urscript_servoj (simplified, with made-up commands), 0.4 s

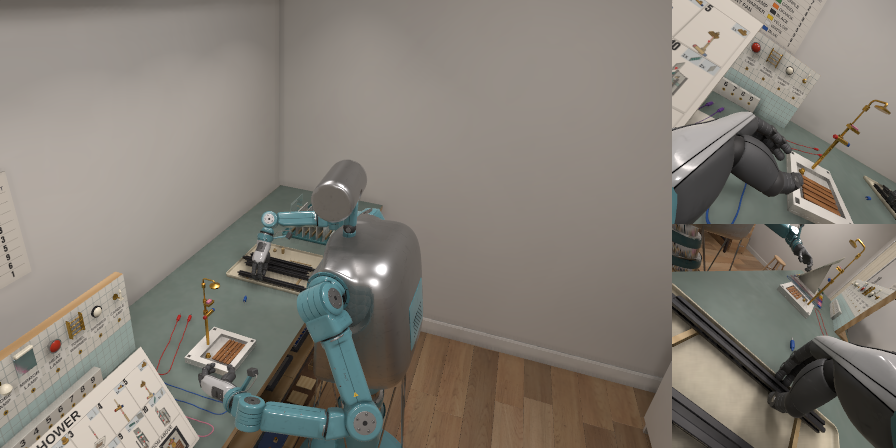R joints 65 50 -61 76 105 -73 -75, 518 -273 33, 0 0 -100, 1 100 0, 20, tips 15 30 124, 21 64 125, 4 66 125. L joints -28 14 38 126 101 -53 11, 348 303 111, 36 -89 -26, -93 -38 0, 31, tips 15 -23 125, 21 -70 125, 4 -70 125. Torso joints 254. Base. Camera -260 1200 1125, 28 -85 -46, -94 -34 6
right: servoj([1.1332, 0.8693, -1.0683, 1.3274, 1.8249, -1.2785, -1.3089])
right: rq_move(203)
right: set_thumb([0.015, 0.030, 0.124])
right: set_index([0.021, 0.064, 0.125])
right: set_middle([0.004, 0.066, 0.125])
left: servoj([-0.4957, 0.2518, 0.6555, 2.1962, 1.7581, -0.9287, 0.1909])
left: rq_move(172)
left: set_thumb([0.015, -0.023, 0.125])
left: set_index([0.021, -0.070, 0.125])
left: set_middle([0.004, -0.070, 0.125])
set_torso([0.254])
set_base([0.000, 0.000, 0.0000])

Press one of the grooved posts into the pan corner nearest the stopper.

right: servoj([1.1246, 0.8629, -1.0690, 1.3172, 1.8215, -1.2720, -1.3193])
right: rq_move(199)
right: set_thumb([0.015, 0.029, 0.124])
right: set_index([0.021, 0.065, 0.125])
right: set_middle([0.004, 0.065, 0.125])
left: set_thumb([0.016, -0.023, 0.125])
left: set_middle([0.004, -0.069, 0.125])
set_base([0.000, 0.000, -0.0001])
